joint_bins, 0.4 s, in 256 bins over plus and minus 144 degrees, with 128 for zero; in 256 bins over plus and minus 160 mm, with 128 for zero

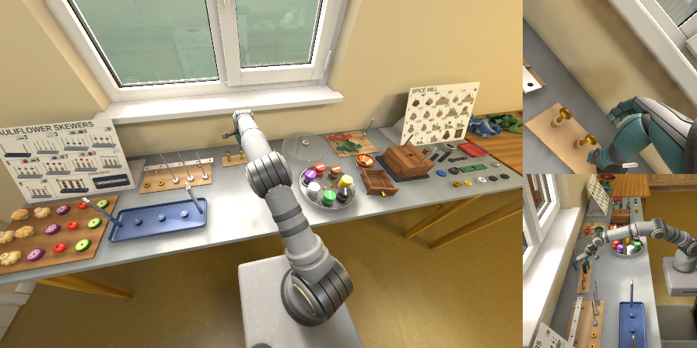R joints -24 48 -26 60 20 39 -2, 674 110 107, 0 -1 -100, 100 5 -1, 55, tips 13 5 105, 18 73 106, 3 73 105. Torso joints 447. Base. Camera 17 143 636, 64 -13 -75, -20 -98 0

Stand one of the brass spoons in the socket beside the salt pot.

128 128 128 128 128 128 128 174 128 128 128 128 128 128 128 128 128 128 128 128 128
